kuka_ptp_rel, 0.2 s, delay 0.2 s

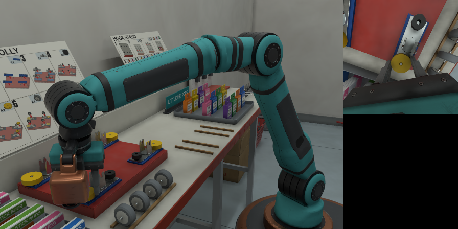R joints -59 25 76 -9 83 -62, 517 689 56, 9 -14 -99, -85 -53 0, 50. Base. Camera 38 1196 447, 41 -86 -30, -90 -43 -2

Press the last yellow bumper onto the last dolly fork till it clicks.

PTP_REL {A1 -0.03, A2 -0.01, A3 -0.13, A4 -0.01, A5 0.12, A6 0.03}
GRIP(62.3)
